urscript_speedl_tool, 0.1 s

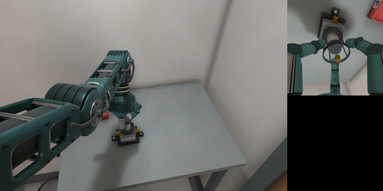R -77 591 468, 2 98 18, 3 -18 98, 47, tips 0 -31 151, 28 16 152, -28 16 152. Base. Camera 716, -1 71 71, 100 1 0

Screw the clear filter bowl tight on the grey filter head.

speedl(in_tool([0.002, 0.002, 0.005, 0.00, -0.38, 2.11]), a=5)
rq_move(199)
set_thumb([0.000, 0.000, 0.000])
set_index([0.000, 0.000, 0.000])
set_middle([0.000, 0.000, 0.000])
set_base([0.000, 0.000, 0.00])
